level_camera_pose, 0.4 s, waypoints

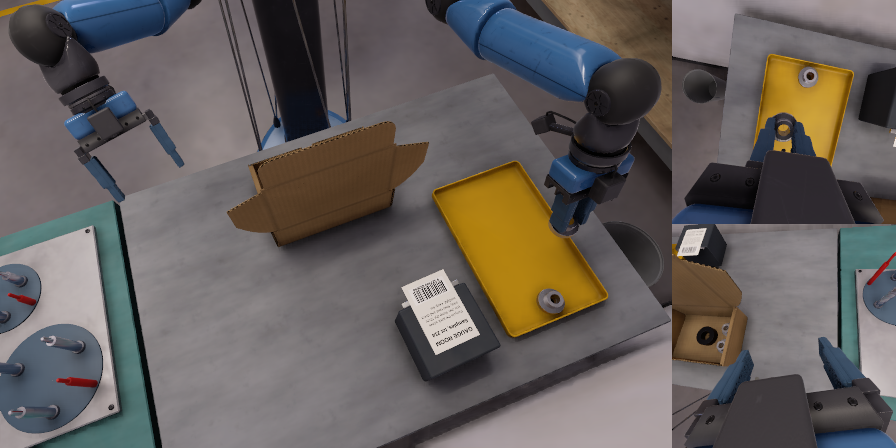R -322 554 339, 38 76 -52, -81 0 -58, 94. L 347 604 277, 11 95 -29, -93 0 -36, 26. Base. Camera 724, -4 91 41, 100 4 0
R420638335538576448419500442094 L587651319511595471407500464026 B500500500

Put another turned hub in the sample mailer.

L562648344511595471407500464000
